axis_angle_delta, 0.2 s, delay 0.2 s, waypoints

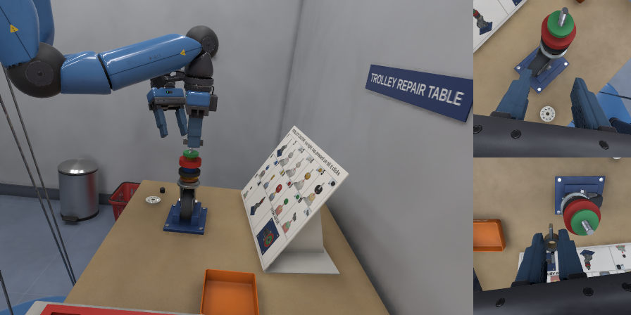R 510 -80 267, 0 0 -100, 3 100 0, 18. L 470 60 248, 24 -52 -82, -90 -43 0, 52. Base. Camera 421 -837 499, 24 91 -33, 97 -22 12

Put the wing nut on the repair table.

right position: -0.2 -4.1 -8.0; rotation: 0.05 0.00 -1.00 3.5; gripper: 0.0
left position: 1.5 -3.4 -0.3; rotation: -0.61 0.40 -0.68 0.2
base: 0.0 -0.1 0.0
